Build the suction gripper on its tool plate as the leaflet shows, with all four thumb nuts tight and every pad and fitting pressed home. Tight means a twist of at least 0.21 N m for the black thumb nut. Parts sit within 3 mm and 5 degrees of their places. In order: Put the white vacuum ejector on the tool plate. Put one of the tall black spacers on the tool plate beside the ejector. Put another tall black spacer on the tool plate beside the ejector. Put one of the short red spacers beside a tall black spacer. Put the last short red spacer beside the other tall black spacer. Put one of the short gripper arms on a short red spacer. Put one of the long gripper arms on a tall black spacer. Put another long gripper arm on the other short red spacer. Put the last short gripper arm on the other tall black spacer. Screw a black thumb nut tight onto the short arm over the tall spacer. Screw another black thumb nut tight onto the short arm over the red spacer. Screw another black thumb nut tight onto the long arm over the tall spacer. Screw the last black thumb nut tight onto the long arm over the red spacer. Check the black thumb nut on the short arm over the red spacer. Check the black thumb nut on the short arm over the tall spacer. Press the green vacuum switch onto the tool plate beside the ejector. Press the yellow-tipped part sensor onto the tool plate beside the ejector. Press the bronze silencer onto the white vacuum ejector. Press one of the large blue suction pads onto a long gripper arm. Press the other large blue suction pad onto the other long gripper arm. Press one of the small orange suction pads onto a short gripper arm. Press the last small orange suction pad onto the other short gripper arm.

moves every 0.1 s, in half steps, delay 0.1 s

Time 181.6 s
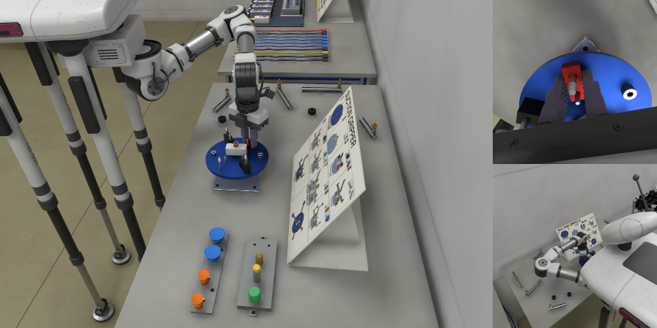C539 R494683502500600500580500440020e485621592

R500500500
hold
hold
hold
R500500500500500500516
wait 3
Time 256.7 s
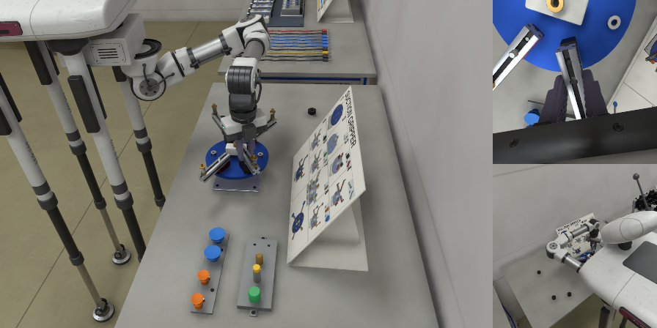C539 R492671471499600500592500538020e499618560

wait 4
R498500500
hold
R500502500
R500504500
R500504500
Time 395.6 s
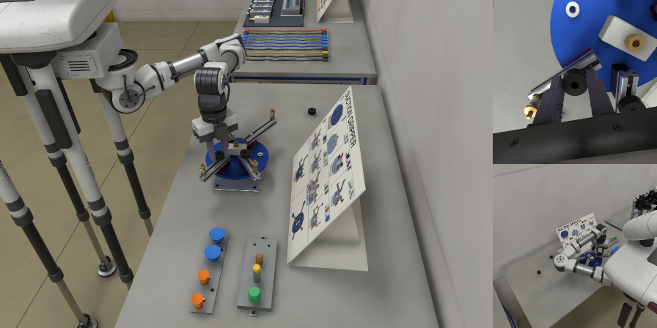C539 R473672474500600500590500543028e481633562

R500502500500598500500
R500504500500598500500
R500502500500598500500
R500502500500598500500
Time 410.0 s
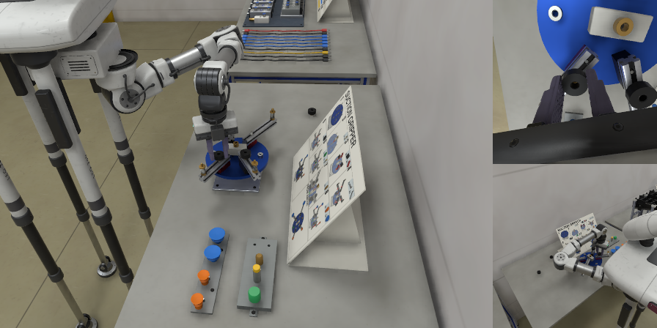C539 R473673474500600501597500524028e479627563

R500500500500572500500
R500500500500582500500
R500500500500584500500
R500500500500584500500
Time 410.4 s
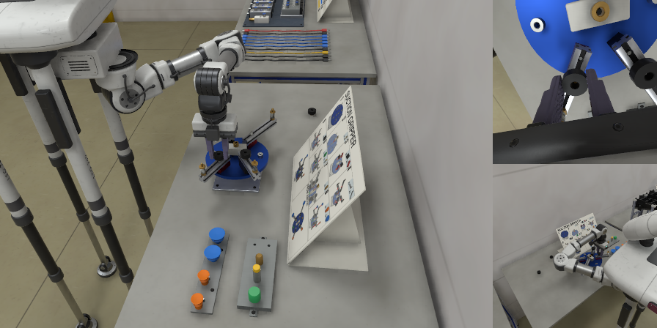C539 R473673474500600501598500481028e481631563

R500500500500584500500
R500500500500584500500
R500500500500584500500
R500500500500582500500
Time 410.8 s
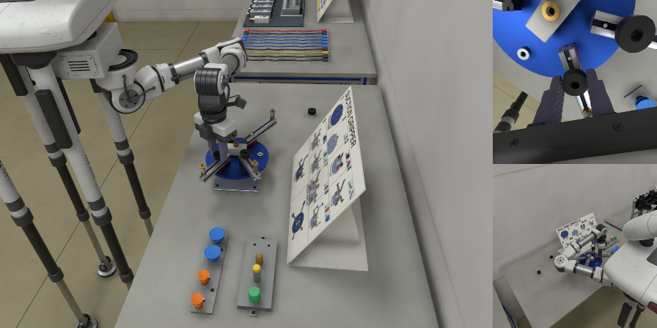C539 R473673474500600501570500429028e482636561

R500500500500582500500
R500500500500584500500
R500500500500584500500
R500500500500584500500
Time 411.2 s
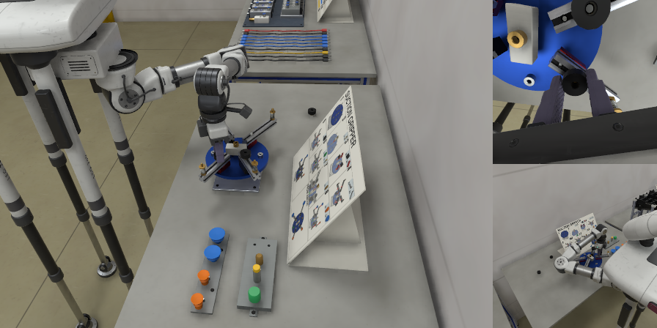C539 R473673474501600500511500401028e483642559

R500500500500584500500
R500500500500584500500
R500500500500584500500
R500500500500582500500
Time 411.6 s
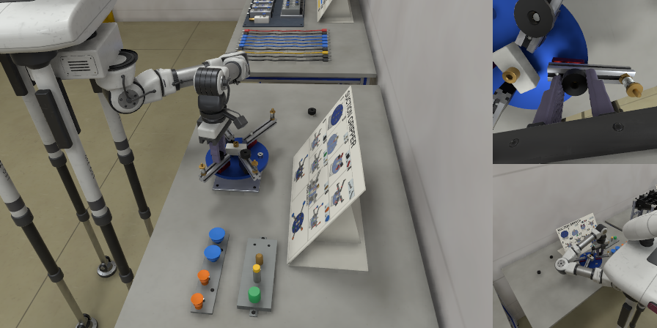C539 R473673474501600500453500412028e484647558

R500500500500582500500
R500500500500584500500
R500500500500584500500
R500500500500568500500
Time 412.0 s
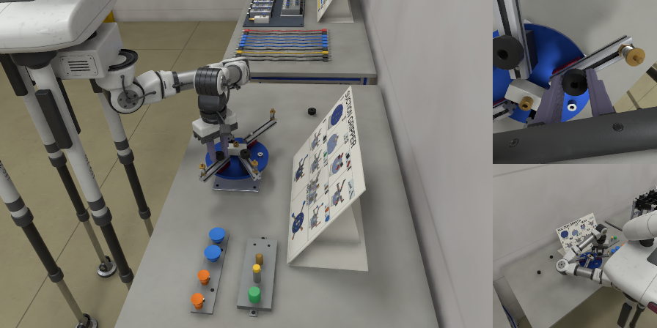C539 R473673474501600500415500447028e484650557

R500500500500538500500
hold
hold
R500500500500500500516
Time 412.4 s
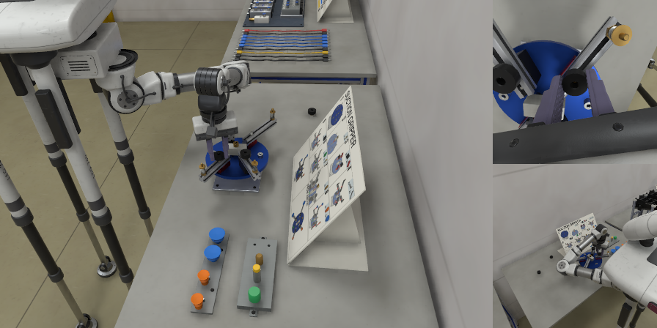C539 R473673474500600499403500476028e484652556

hold
hold
hold
hold
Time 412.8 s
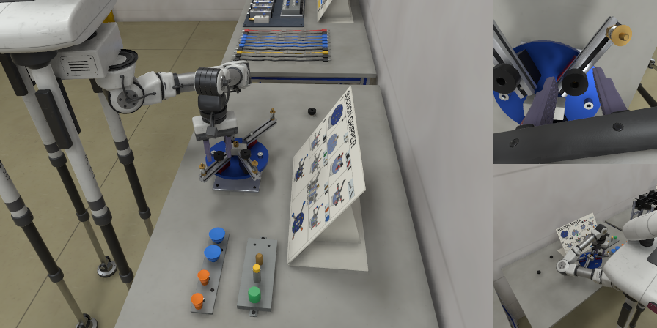C539 R473673474501600499403500476044e484652556

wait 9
R500500500500488500500
R500500500500464500500
R500500500500444500500
R500500500500436500500
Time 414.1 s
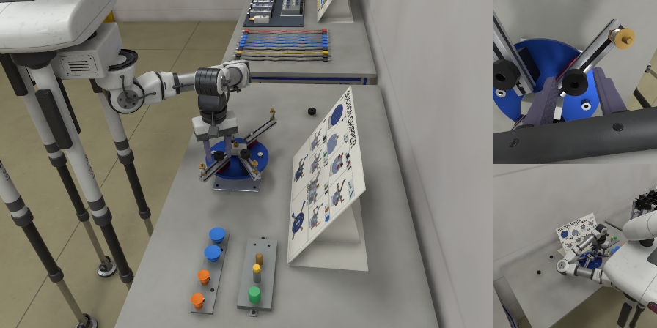C539 R473673474501600499406500466044e484651556

R500500500500436500500
R500500500500436500500
R499500502500436500500
R498500500500434500500
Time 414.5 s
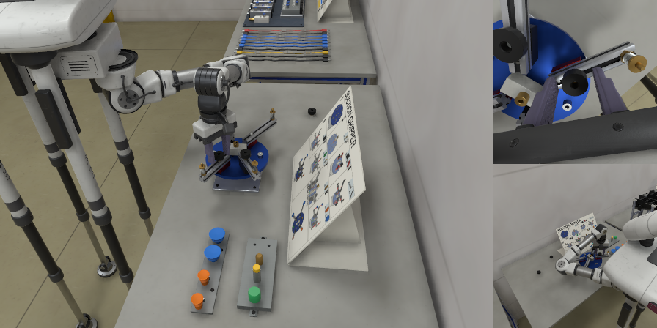C539 R473673474501600500435501424044e484646558

R500500500500434500500
R500500500500436500500
R500500502500436500500
R500500502500436500500
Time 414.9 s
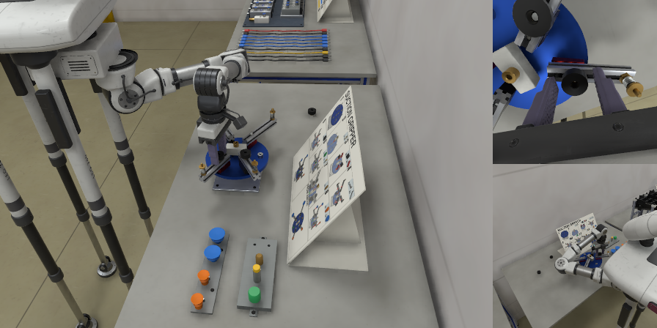C539 R473673474501600500471501404044e483643559

R500498500498436500500
R500498498498436500500
R500500500500436500500
R500500500500434500500
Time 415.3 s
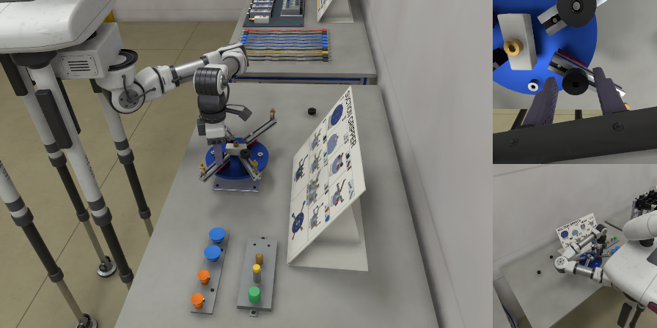C539 R473673474501600500522500403044e482638561

R500500500500434500500
R500500500500436500500
R500500500500436500500
R500500500500436500500
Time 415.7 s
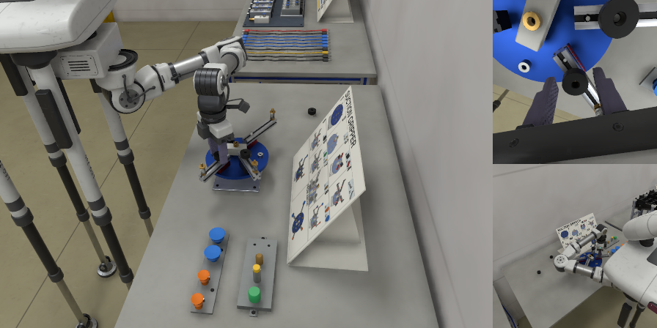C539 R473673474500600501564500423044e481633562

R502500500500436500500
R502500500500436500500
R500500500498434500500
R498500500498434500500
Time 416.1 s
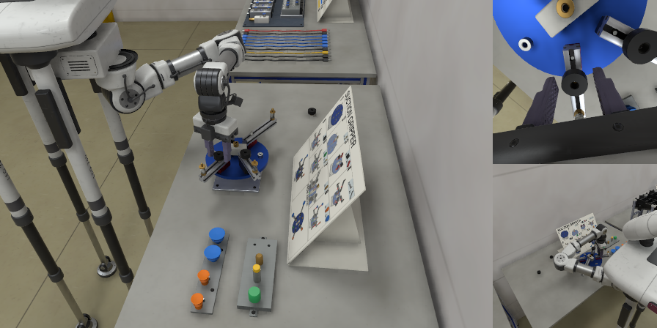C539 R473673474500600501589500455044e480629563

R500500500500436500500
R500500500500436500500
R500500498500436500500
R500500500500448500500
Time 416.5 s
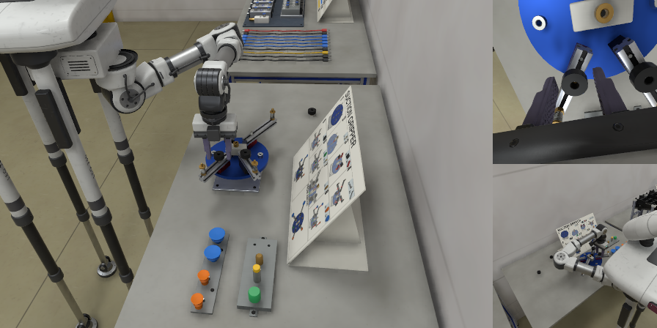C539 R473673474500600501600500500044e479624564

R500500500500472500500
hold
hold
hold
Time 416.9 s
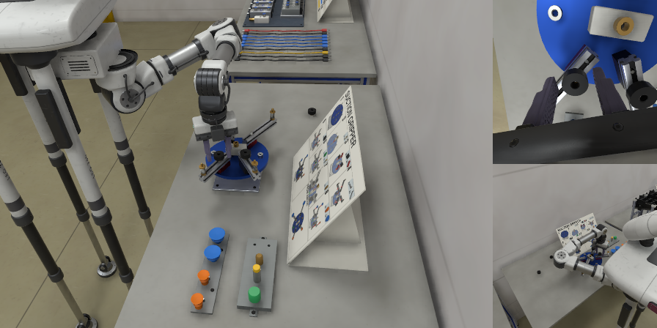C539 R473673474500600501597500524044e478621564

R500500500500500500500
hold
hold
R502500500500500500493
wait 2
R500500500500500500504
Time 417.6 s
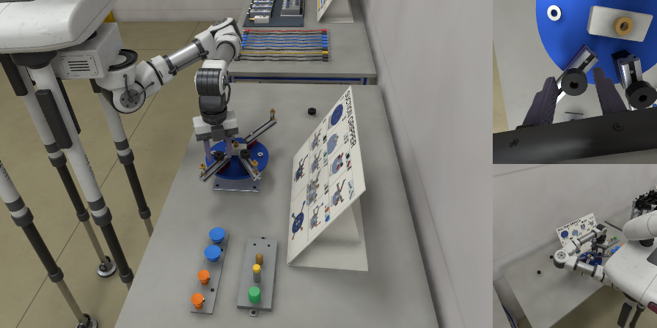C539 R473673474499600501597500524038e478621564

R500500500500500500493
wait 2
R500498500500500500504
hold
R500500500
R500502500500500500493
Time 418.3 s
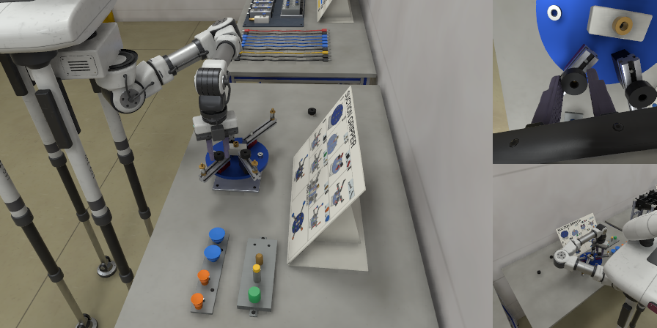C539 R473673474499600501597500524030e478621564

hold
hold
R500500500500500500504
R500500502500500500504
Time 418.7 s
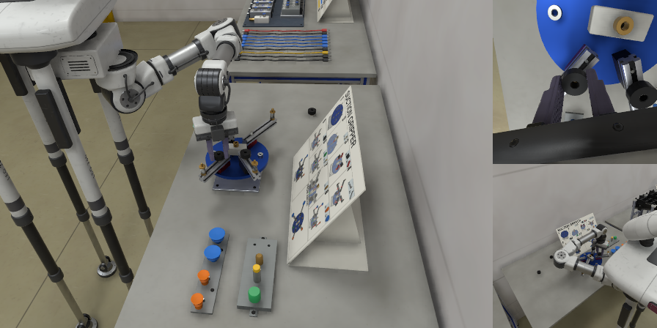C539 R473673474499600501597500524028e478621564

hold
hold
hold
R500500500
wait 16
R500500500500516500500
R500500500500546500500
R500500500500572500500
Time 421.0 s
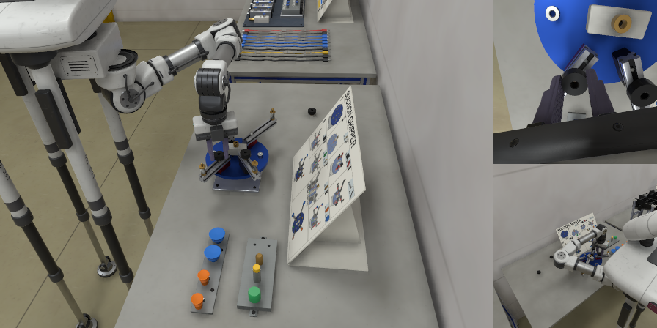C539 R473673474500600501600500510028e478623564

R500500500500582500500
R500500500500584500500
R500500500500584500500
R500500500500584500500
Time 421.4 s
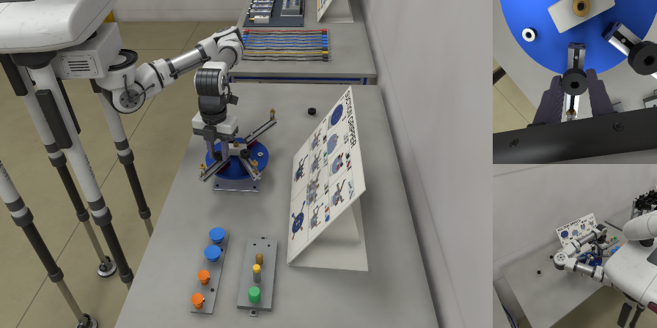C539 R473673474500600501591500459028e480627563

R500500500500582500500
R500500500500582500500
R500500500500584500500
R500500500500584500500
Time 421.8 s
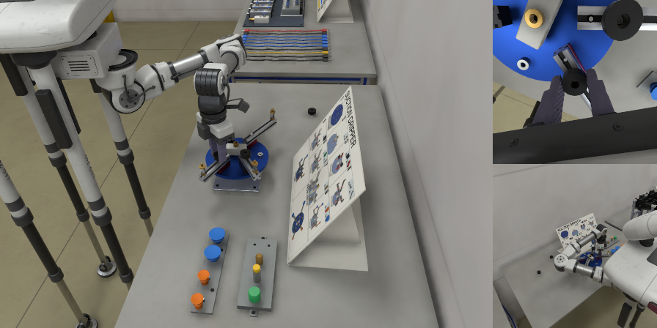C539 R473673474500600501553500415028e481633562

R500500500500584500500
R500500500500584500500
R500500500500584500500
R500500500500584500500
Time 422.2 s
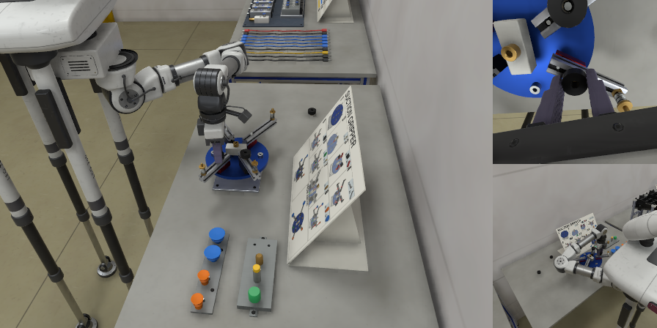C539 R473673474501600500495500400028e482638561

R500500500500584500500
R500500500500582500500
R500500500500582500500
R500500500500584500500
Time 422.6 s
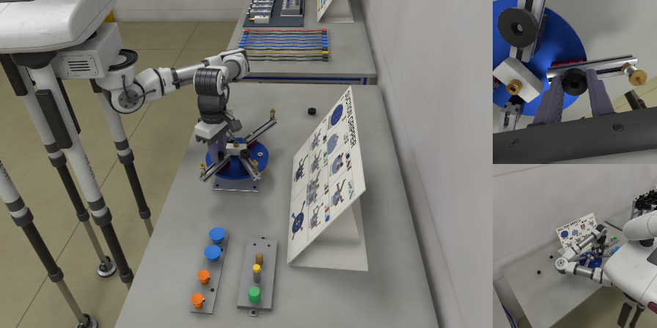C539 R473673474501600500440500420028e483643559

R500500500500584500500
R500500500500584500500
R500500500500568500500
R500500500500538500500
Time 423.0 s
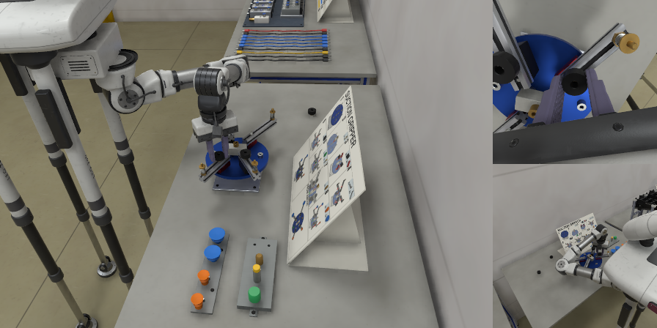C539 R473673474501600500406500467028e484648558

hold
hold
R500500500500500500516
hold
hold
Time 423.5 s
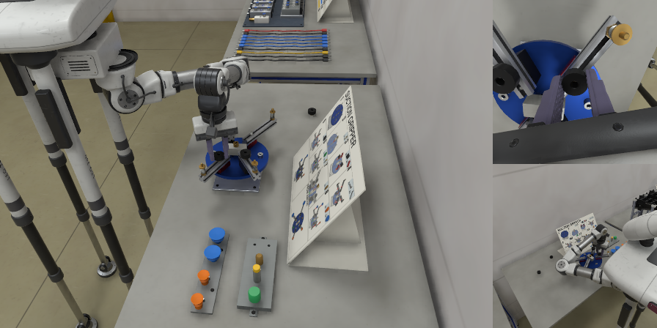C539 R473673474501600499403500477028e484649557

hold
hold
hold
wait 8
R500500500500488500500
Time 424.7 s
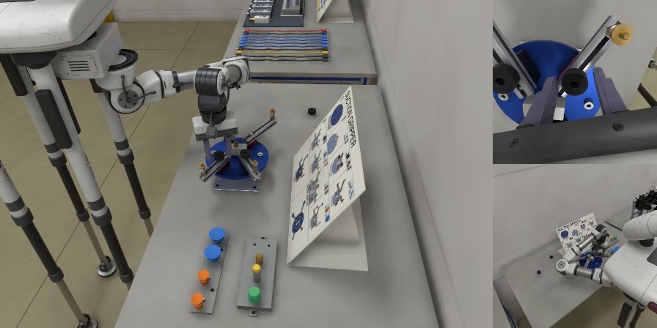C539 R473673474501600499403500477044e484649557

R500500500500464500500
R500500500500444500500
R500500500500436500500
R500500500500436500500
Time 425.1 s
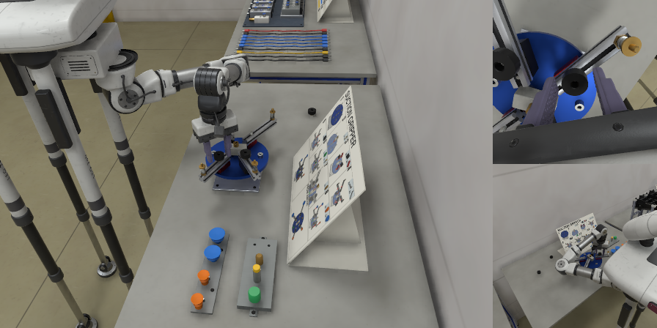C539 R473673474501600500413500451044e484647558

R500500500500436500500
R500500500500434500500
R502500500500434500500
R502500500500436500500
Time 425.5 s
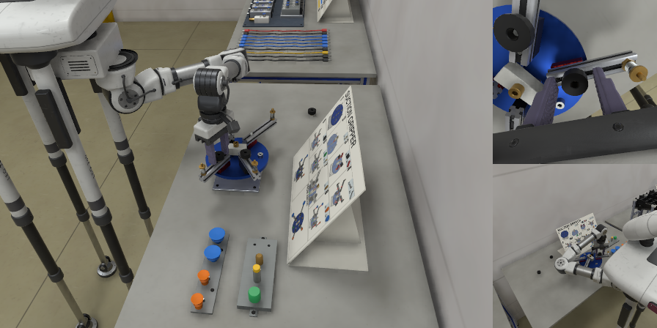C539 R473673474501600500445501417044e483643559

R500500500500436500500
R498500500500436500500
R498500500500436500500
R500500500498436500500
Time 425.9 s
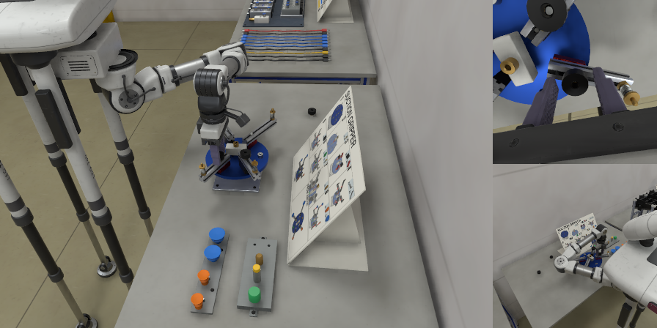C539 R473673474501600501493501400044e482637561

R502500500498434500500
R500500500500434500500
R500498500500436500500
R500500500500436500500
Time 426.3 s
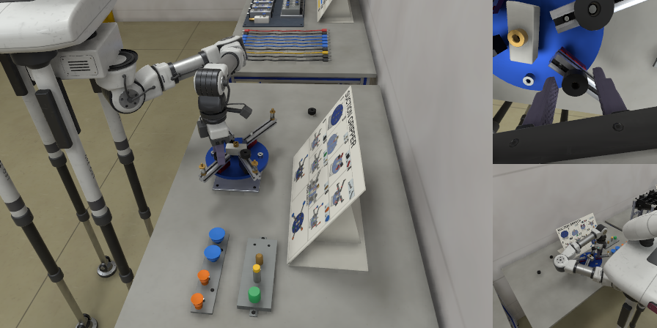C539 R473673474501600501534501406044e481634562

R500500500500436500500
R500500500500436500500
R500500500500436500500
R500500502500436500500
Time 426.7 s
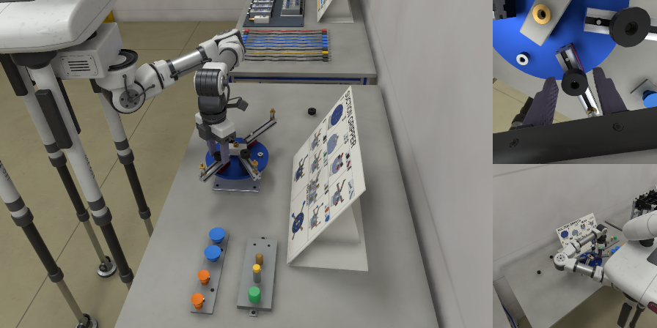C539 R473673474500600501572500431044e480629563

R500500500500436500500
R500498500500434500500
R500500498498434500500
R500500500500436500500
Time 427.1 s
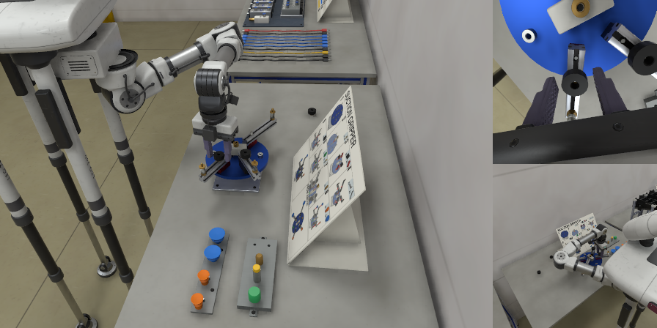C539 R473673474500600501596500471044e479624564

R500500500500436500500
R500500500500436500500
R500500500500448500500
R500500500500472500500
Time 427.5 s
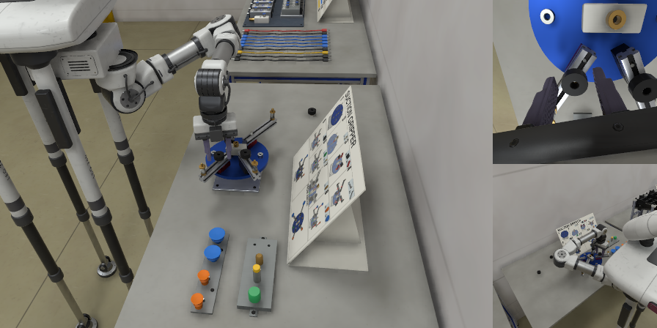C539 R473673474499600501599500516044e477619564

hold
R500500500
hold
R500500500500500500500
hold
hold
R500500500500500500493
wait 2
R500500500500500500504
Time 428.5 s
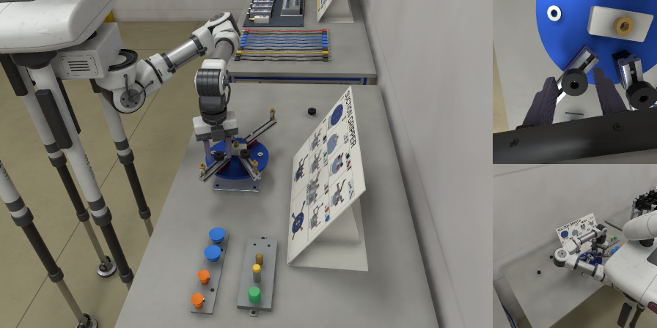C539 R473673474499600501597500524044e476617564

hold
R500500500500500500493
hold
hold
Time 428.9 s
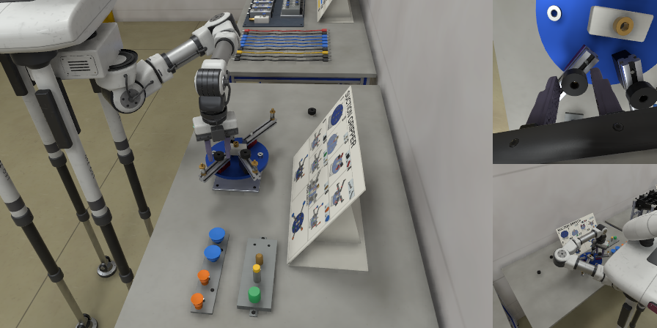C539 R473673474499600501597500524037e476617564

R500500500500500500493
hold
hold
hold
R500500500500500500493
R500500500500500500504
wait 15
R500500500500516500500
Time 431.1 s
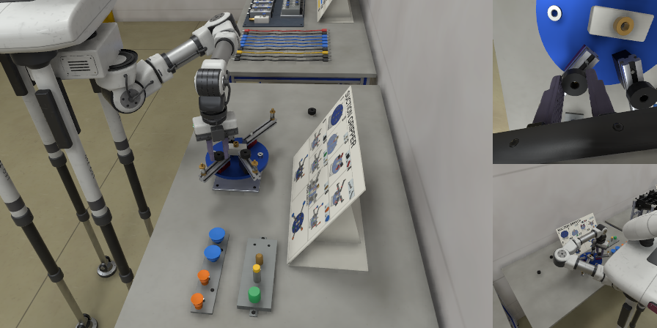C539 R473673474499600501597500524028e476617564

R500500500500546500500
R500500500500572500500
R500500500500582500500
R500500500500584500500
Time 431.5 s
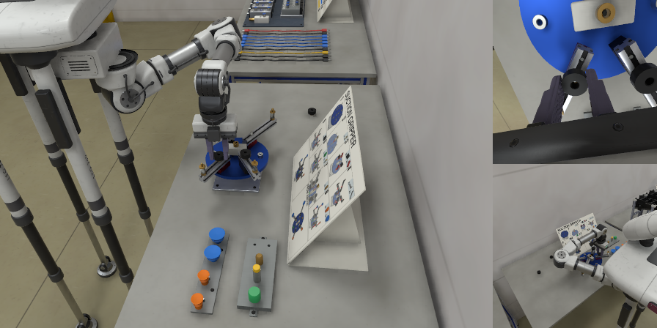C539 R473673474500600501599500488028e477620564

R500500500500584500500
R500500500500584500500
R500500500500582500500
R500500500500582500500
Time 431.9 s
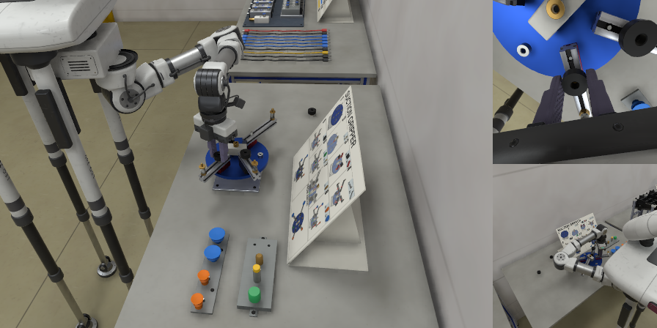C539 R473673474500600501575500434028e479627563

R500500500500584500500
R500500500500584500500
R500500500500584500500
R500500500500584500500
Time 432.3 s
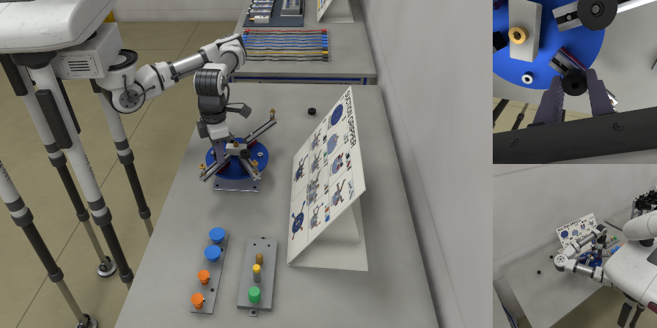C539 R473673474501600501525500403028e481633562

R500500500500584500500
R500500500500584500500
R500500500500584500500
R500500500500582500500
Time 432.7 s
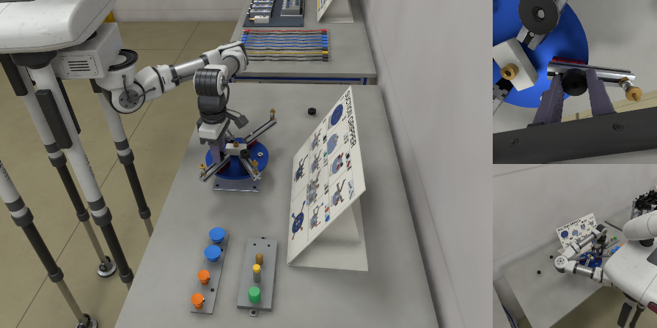C539 R473673474501600500466500406028e482638561

R500500500500582500500
R500500500500584500500
R500500500500584500500
R500500500500584500500
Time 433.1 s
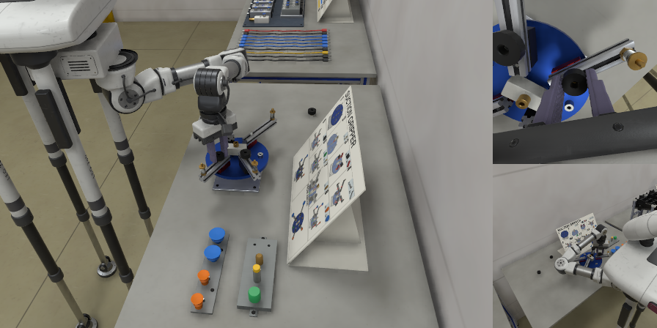C539 R473673474501600500419500441028e483643560

R500500500500568500500
R500500500500538500500
hold
hold
